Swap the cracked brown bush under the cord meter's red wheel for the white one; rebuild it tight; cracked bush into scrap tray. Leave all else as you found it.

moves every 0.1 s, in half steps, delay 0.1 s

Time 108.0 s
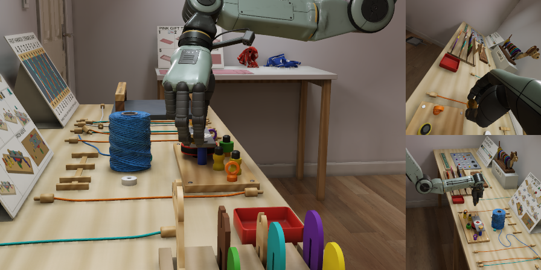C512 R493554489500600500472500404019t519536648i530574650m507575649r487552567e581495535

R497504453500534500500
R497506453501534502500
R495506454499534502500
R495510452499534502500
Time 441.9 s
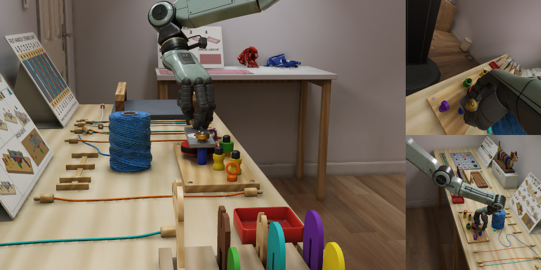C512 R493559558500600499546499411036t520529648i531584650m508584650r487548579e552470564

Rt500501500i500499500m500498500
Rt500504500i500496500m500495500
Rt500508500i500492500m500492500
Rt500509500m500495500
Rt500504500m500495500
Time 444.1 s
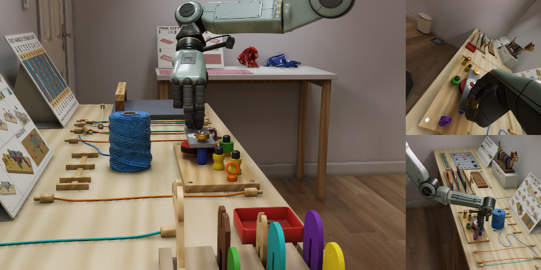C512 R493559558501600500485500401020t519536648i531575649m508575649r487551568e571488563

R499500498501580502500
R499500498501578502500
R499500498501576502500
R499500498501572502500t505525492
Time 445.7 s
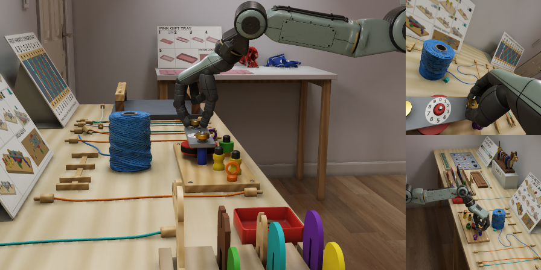C512 R493559558499600500412499547020t519536648i531574649m508575650r487551567e608506545

R498502499502560499500
R498502499502564499500
R498502499499568498500
R496502499499574498500
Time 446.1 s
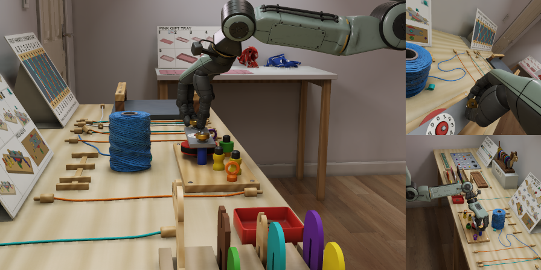C512 R494559558500600500449500586019t520536648i531574649m508575650r487551567e600504542

R496502499501578498500
R498502499501580498500
R498502499501580498500
R498502499501578498500
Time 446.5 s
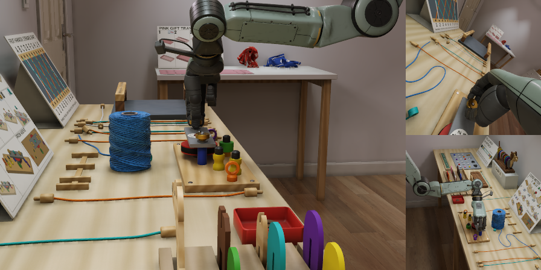C512 R494559558499600500499500600019t520536648i531574649m508575649r487551567e584497538

R498502501499576498500
R498500501499570498500
R498500501499564498500
R498500501499552498500
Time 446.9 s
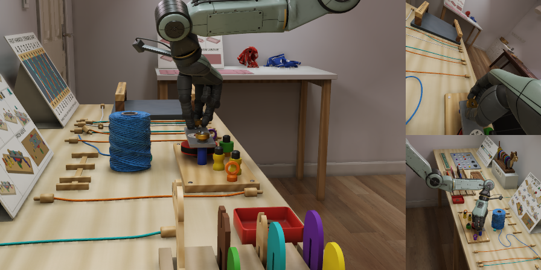C512 R494559558500600501559500581019t520536648i531574649m508575650r487551567e565485538

R498500501499536498500
R499500502498522499500
hold
hold
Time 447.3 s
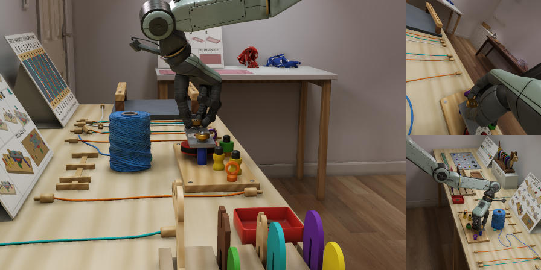C512 R494559558500600500577500564019t520537648i531574649m508575650r487551567e554476539

Rt503522493i498490497
Rt501510497i499496499m500495498
Rt500499500i500501500m500500501
Rm500501500
Ri500501500
Rt501500500i500501500m500501499
Rt501499500i500502500m500502500
Rt500495500i500506500m500506500r500499502
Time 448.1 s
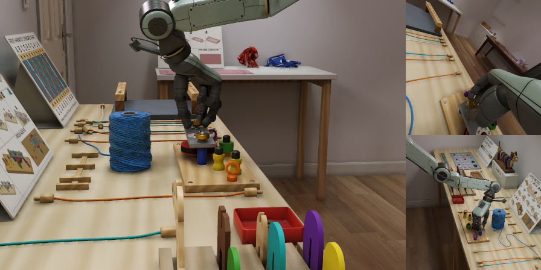C512 R493559558501600500576500564024t520534649i531576650m508577650r487551567e554475540

Rt500493500i500507500m500508500r500498506
Rt499495500m500505500
Rt499498500r500499507
Rm500499500r500499506
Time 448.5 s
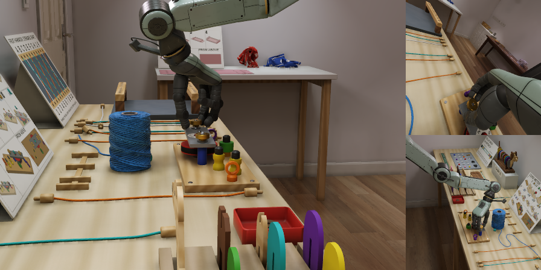C512 R493559558501600500576500564037t520528649i531583649m508585650r487549573e554475540

Rr500499506
R499500498500490500500
R499500498500478500500
R502502499500464500500
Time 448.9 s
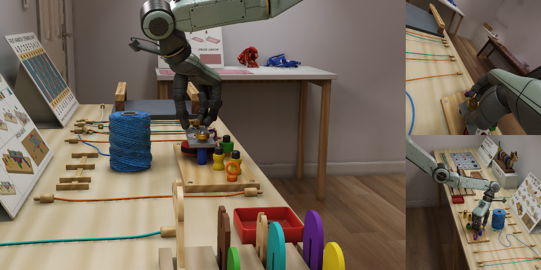C512 R493559558501600500574500567037t519528649i531584650m508584650r487548579e555476539

R500500500500450500500
R502500499500438500500
R502500499501430502500
R502502499501426502500
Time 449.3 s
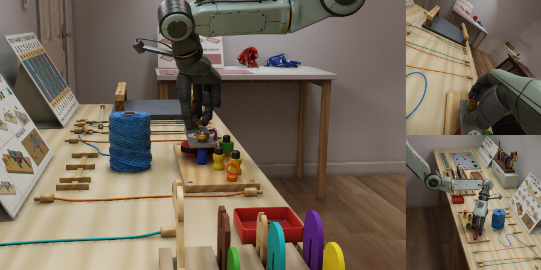C512 R493559558501600499539500592037t519528649i531584650m508584650r487548580e567487538

R500502500502422501500
R500502500501418502500
R500502500501420502500
R501500502501424502500
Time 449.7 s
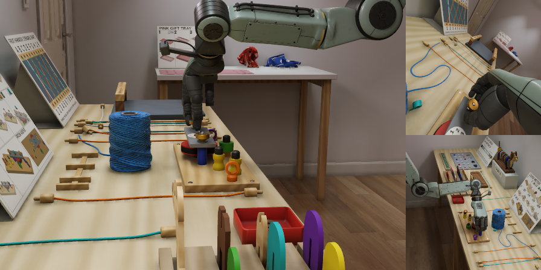C512 R493559558501600500479500598037t519528649i531584650m508584650r487548580e586499539

R502500501501426502500
R500502500499432502500
R500502500499438502500
R500500500499438502500
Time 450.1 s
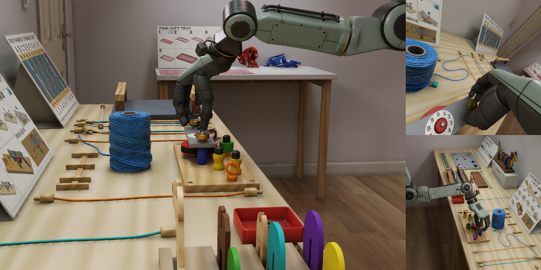C512 R493559558501600501435500576037t519528649i531584650m508584650r487548580e602504543

R500500500498442501500
R500500500498444501500
R500502500499446502500
R500502500499446502500
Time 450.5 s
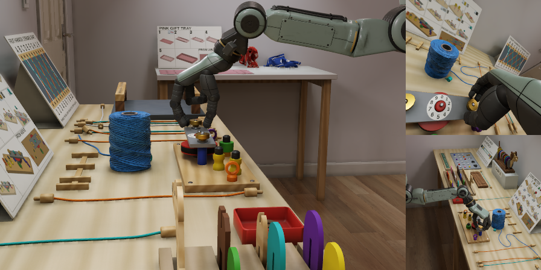C512 R493559558501600501408500540037t519528649i531584650m508584650r487548580e608506545

R501500502498448501500
R501500502498448501500
R498500501498448501500
R498500501500446500500
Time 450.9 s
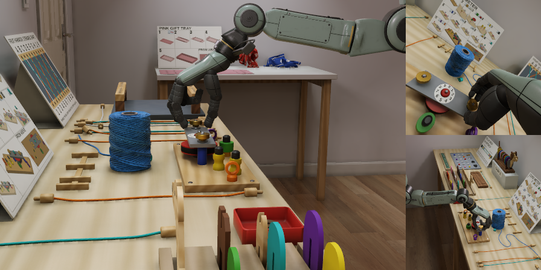C512 R493559558500600501400500499037t519528649i531584650m508584650r487548580e608506548

R501500502499444498500
R501500502498442499500
R498500501498438499500
R500500500499434498500
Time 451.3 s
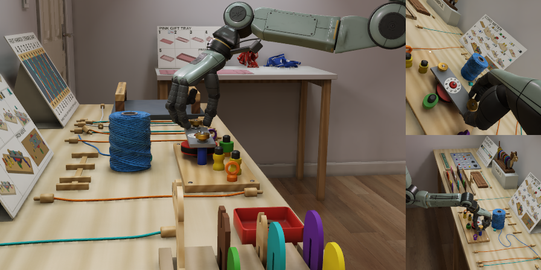C512 R493559558499600501413500452037t519528649i531584650m508584650r487548580e601504552

R500498500500430500500
R500500500498426499500
R501500502499422498500
R499498502499420498500
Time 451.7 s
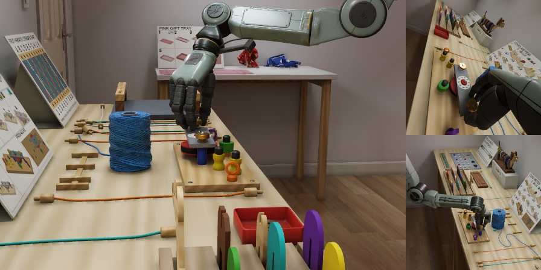C512 R493560558499600500451500413037t519528649i531584650m508584650r487548580e587498558

R498498501499424496500
R500498500499428498500
R500498500499432498500
R499498498501438498500
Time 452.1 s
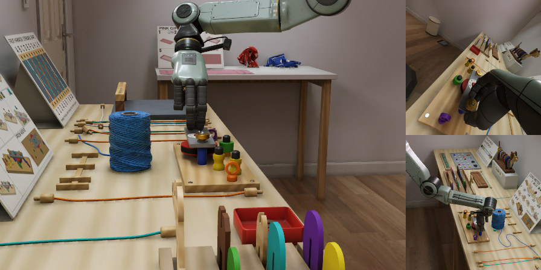C512 R493560558499600499507499400037t519528649i531584650m508584650r487548580e569486563

R500498500501446498500
R500498500501458498500
R500498500499474498500
R502498499500488500500
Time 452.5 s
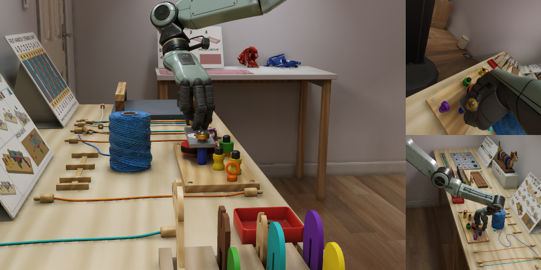C512 R493559558500600499543499410037t519528649i531584650m508584650r487548580e554472564

hold
R500500500
hold
hold
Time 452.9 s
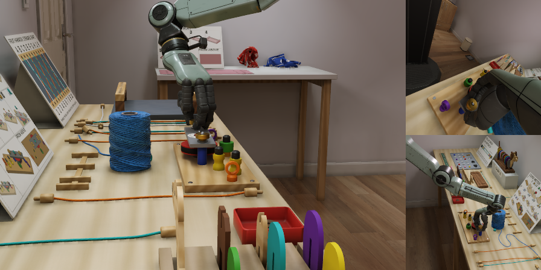C512 R493559558500600499546500411037t519528649i531584650m508584650r487548580e552470564

Rt500503500i500498500m500497500
Rt500507500i500495500m500493500
Rt500510500i500492500m500495500
Rt500505500i500494501m500495500
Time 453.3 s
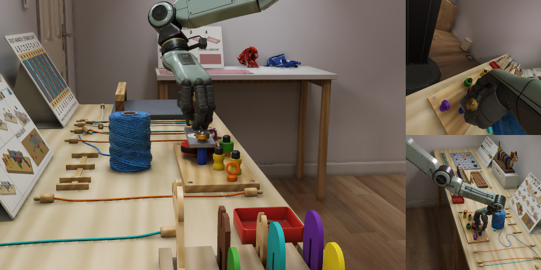C512 R493559558500600499546500411029t519532649i531580650m508579650r487548580e552470564

Rt500501500i500496500m500495500
Rt500504499i500499500m500498500
Rt501514496i499495498m500495498r500500497
Rt502523493i498491497m500492496r500500496
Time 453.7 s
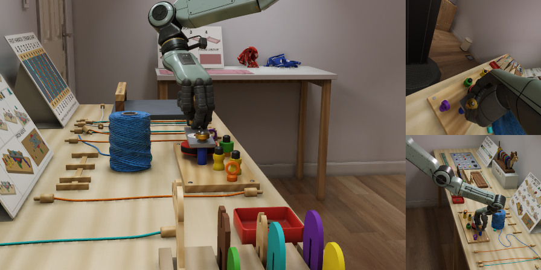C512 R493559558500600499546500411023t519535649i531577650m508575650r487548580e552470564

Rt502519494i498492497m500493496
Rt502517495i499491497m500493497r500500496
hold
Rr500500497
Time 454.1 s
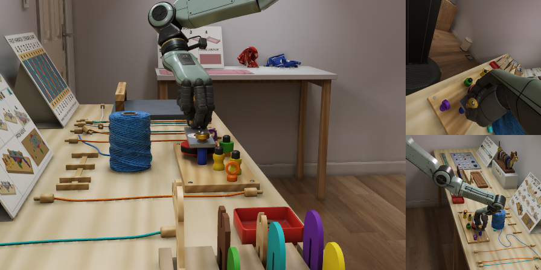C512 R493560558500600499546500411020t519537648i531577650m508575649r487548574e552470564

Rt502517495r500501497
R501498498500506500500t502521493i498490497m499492497r500501497
R501500498500518500500t502517495i498492498m500493498r500501497
R501500498500532500500t502520494i498490497m500493497r500501497
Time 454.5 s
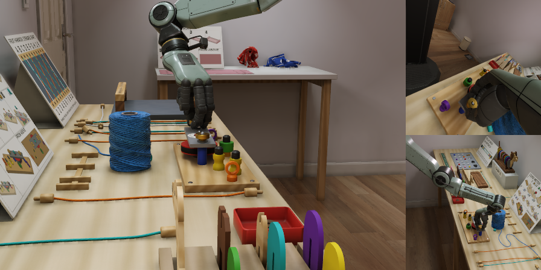C512 R493560558500600500542500409019t519537648i531576649m508574649r487549571e553471564

R501498498500548500500t503522493i498489497m500492497
R501500498500560500500t503525492i498488496m499491496r500501498
R501500498500566500500r500502499
R501500498498570501500
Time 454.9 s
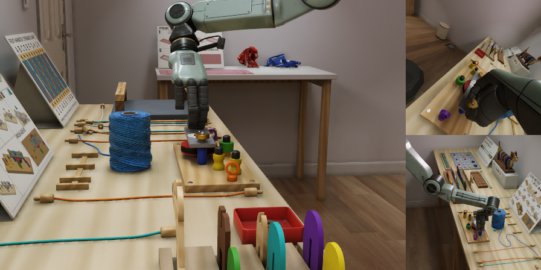C512 R493560558500600500505500400019t519537648i531576649m508574649r487550568e564483564

R501500496498574501500
R499500496501578502500
R499500498501580502500
R499500498501578502500
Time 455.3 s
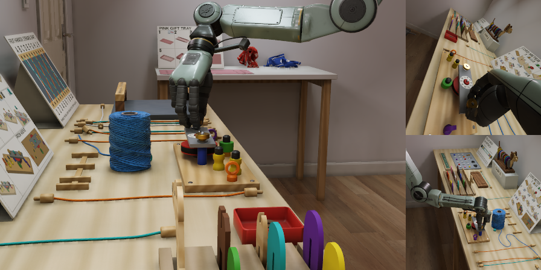C512 R493560558500600500450500413019t519537648i531576649m507573649r487552568e582495560

R499500496501576502500
R499500496499572502500
R499500496499564502500
R497500497501560502500
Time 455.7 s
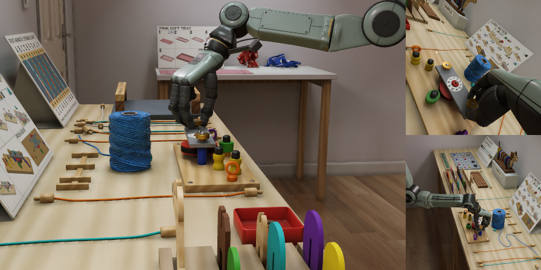C512 R493560558500600500412500453019t518537648i531575649m507574649r487552568e598503553

R497500497502560501500
R498500499501558502500
R498500499501554502500
R498500499501554502500
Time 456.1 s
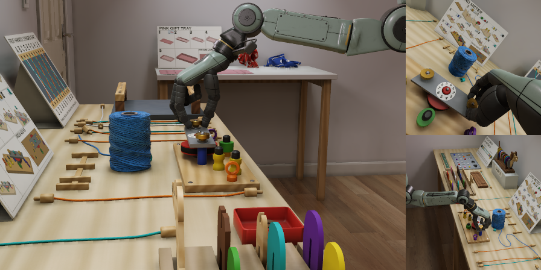C512 R493560558500600500400500496019t518537648i531575649m507574649r487552568e607506549

R498500499501554502500
R498500499502554499500t505525491m500492497
R496500499502554499500
R496500499500556500500
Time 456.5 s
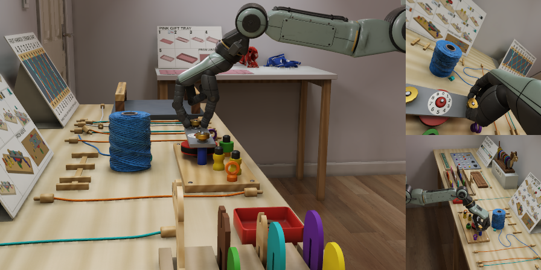C512 R494560558500600500407500536018t518537648i531575649m507574649r487552568e609506546

R496500499501558502500
R496500499502560501500
R496500499502562499500
R496500499499566498500
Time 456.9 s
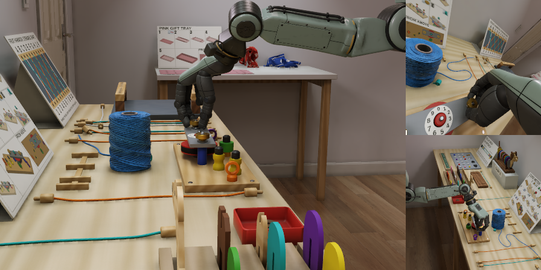C512 R494560558500600500432500573018t519537648i531576649m507574649r487552568e605505543

R496500501500572500500
R496502501502576499500
R496502499501580498500
R496500501499582498500
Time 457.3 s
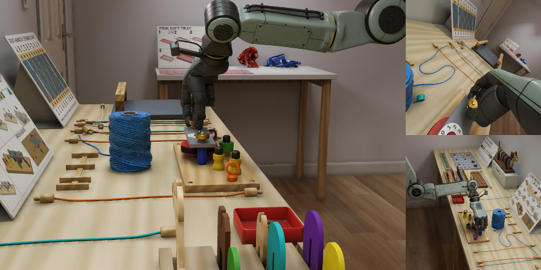C512 R494560558500600500481500598018t519538648i531576649m507574649r487552568e591501540

R496500501499580498500t505524492i497487496
R497502503501578498500
R499500502501574498500
R499500502500568500500
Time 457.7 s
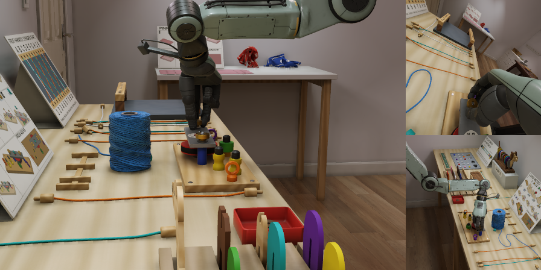C512 R494560558500600500541499591018t519538648i531576649m507574649r487552568e572490537

R499500504500560500500
R499500504499546498500
R499500504498532499500
R501500504498518501500
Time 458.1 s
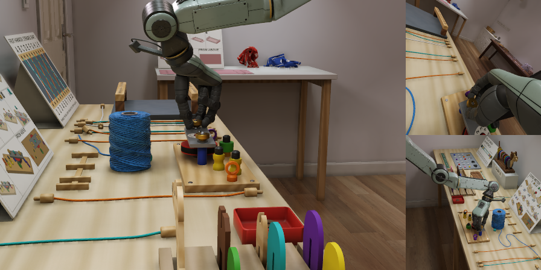C512 R493560557501600500573499568018t520538648i531576649m507574649r487552568e556478539

R501500504500506500500
hold
hold
Rt502517495i498491497m501494498
Rt500505499i500497500m500498500
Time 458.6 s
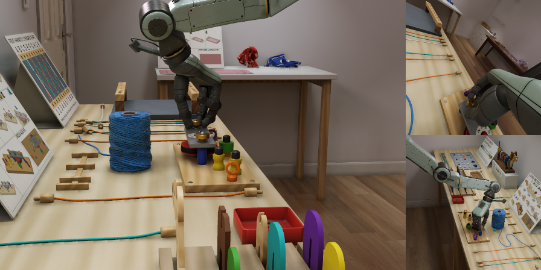C512 R494560557501600500576499564019t520537648i531576649m507574649r487552568e554475539

Rt500499500i500501500m500501500
hold
Ri500501500m500501500
Rt500500499i500501500m500501500
Rt501498500i500504500m500504500
Rt501494500i500506500m500508500r500498504
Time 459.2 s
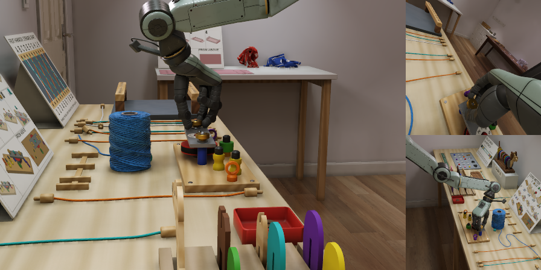C512 R494560558501600500577499564023t519534648i531578650m507575649r487552568e554475539

R500500500t500493500m501509500r500497507
Rt500495500m501505500r500497508
R500500500500496500500t499499500r500499507
R500500500500486500500r500500505
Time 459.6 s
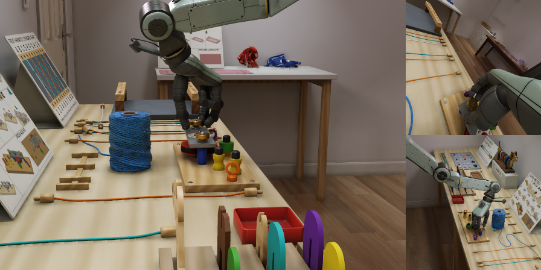C512 R493560558501600500576499565037t520528648i531584650m508584649r487549575e554475540

R500500500500474500500
R499502498500458500500r500500502
R500502500500444500500
R502500499500434500500
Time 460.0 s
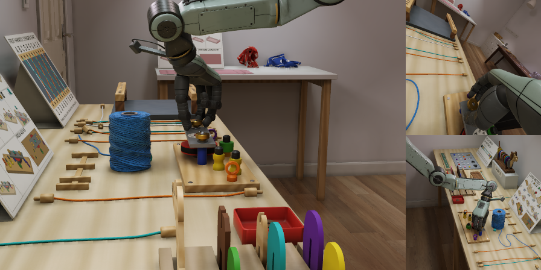C512 R493560558501600500557500582036t519529648i531584650m508584649r487549579e560481538

R504500499501430502500
R502502499501426502500
R500502500501422502500
R500500500501420502500
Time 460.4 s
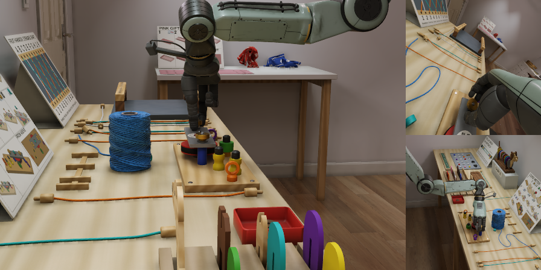C512 R493560558501600500513500599036t519529648i531584650m508584649r487549580e578494538

R502500499501422502500
R500502500501424502500
R500502500501426502500
R500500500501432502500
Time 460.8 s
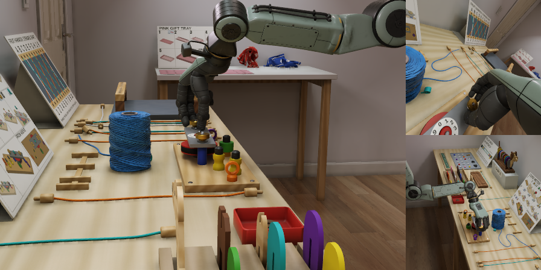C512 R493560558501600501448500585036t519529648i531584650m508584649r487549580e596503541

R501500502499438502500
R500500500499440502500
R500502500498444501500
R500502500498446501500
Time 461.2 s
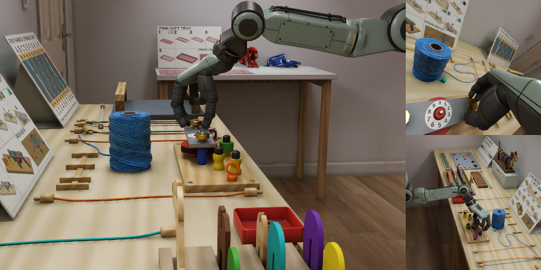C512 R493560558500600501414500551036t519529648i531584650m508584649r487549580e607506544

R498500501499448502500
R499500502499448502500
R501500502498448501500
R500500500498448501500
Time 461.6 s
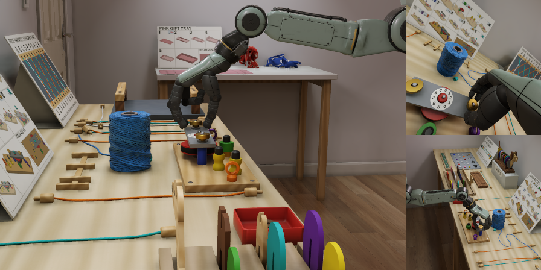C512 R493560558500600501401500512036t519529648i531584650m508584649r487549580e609506547

R498500501498448501500
R499500502500446500500
R501500502499442498500
R500500500498440499500
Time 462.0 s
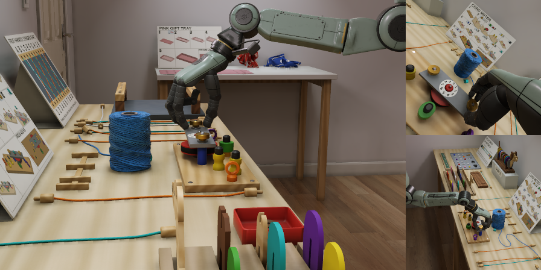C512 R493560558499600501404500471036t519529648i531584650m508584649r487549580e605505550

R500500500498438499500
R500500500499434498500
R500500500499430498500
R500500500499424498500
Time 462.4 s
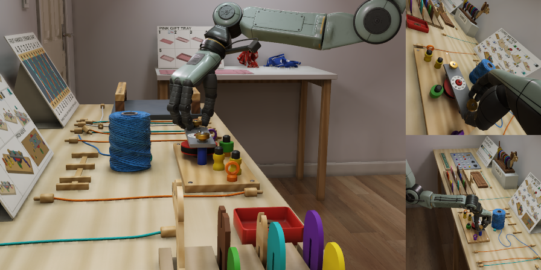C512 R493560558499600501425500433036t519529648i531584650m508584649r487549580e594501555

R501502502499420498500
R501502502499420498500
R500500500499426498500
R500500500499430498500
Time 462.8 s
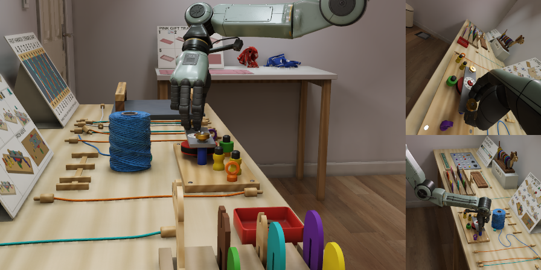C512 R493560558498600500483500401036t519529648i531584650m508584649r487549580e577492562

R500500500499434498500
R500500500501440498500
R500500500501450498500
R500500500501462498500i500500501
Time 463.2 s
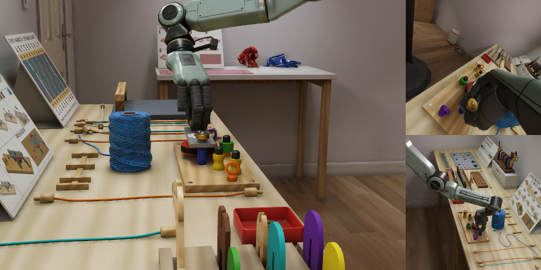C512 R493560558499600499531500405036t519529648i531584650m508584649r487549580e559478564

R500500500500476500500
R500500500500490500500
hold
R500500500
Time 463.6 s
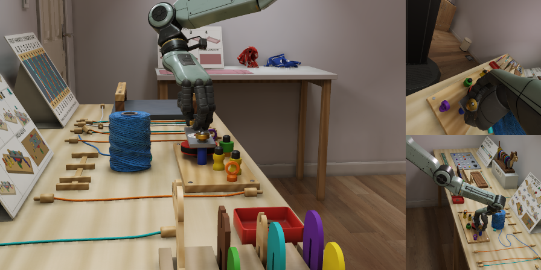C512 R493560558500600499546499411036t519529648i531584651m508584649r487549580e551469564

hold
hold
Rt500503500i500494499m500498500
Rt500506500i500493499m500494500
Rt500509500i500493499m500491500
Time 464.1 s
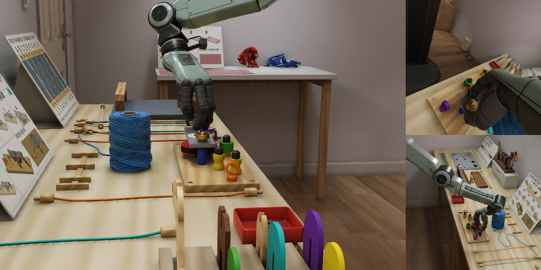C512 R493560558500600499545499411035t519529648i531583650m508584649r487549580e551469564

Rt500503500i500495500m500494500
Rt500498500i500496500m500496500
Rt501503499i500499500m500499500
Rt501514496i499495498m500496498r500500497
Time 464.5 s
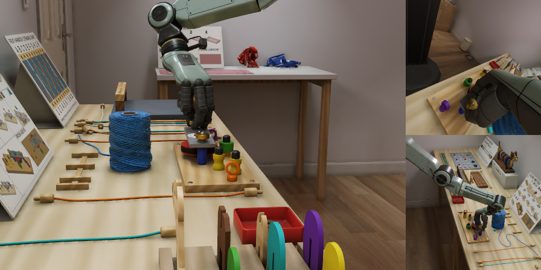C512 R493560558500600499545499411024t519534649i531576650m508576649r487549580e551469564

Rt502519495i498493497m500494497
Rt501513497i499494498m500496498r500500496
Rt502514497i499493498m500496499r500500497
Rt502516496i499492498m500495498r500500497
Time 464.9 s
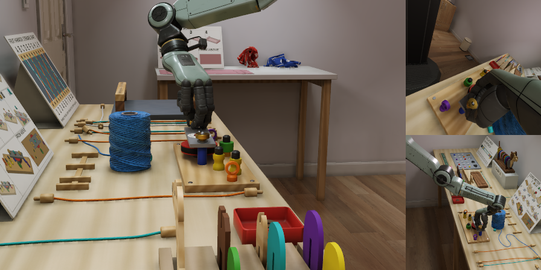C512 R493560558500600499545499411020t519536648i530576649m508574648r487549576e551469564

Rt502517496i499491498m500494498r500500497
Rt502520494i498490497m499493497r500500497
R500500500500506500500t503523492i498488496m499491496r500501497
R502500499500518500500t503524492r500501497
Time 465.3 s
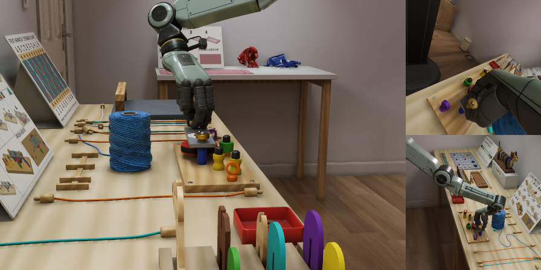C512 R493560558500600499545499411020t519536648i531576650m508574648r487549572e551469564

R502500499500534500500i498487496m500490497r500501497
R501500498500546500500r500501497
R501500498500556500500
R502500499501564502500
